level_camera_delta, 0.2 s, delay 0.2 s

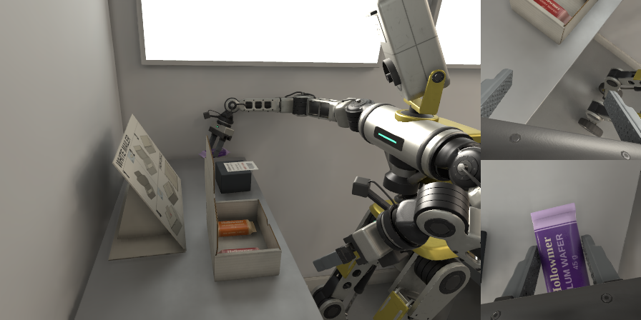R -102 489 1232, -37 90 -24, -55 0 83, 49. L 202 384 481, -38 77 52, 81 0 59, 110. Base. Camera 551, 1 39 92, 100 -3 0

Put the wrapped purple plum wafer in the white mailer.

R517438444500499500494 B500500500
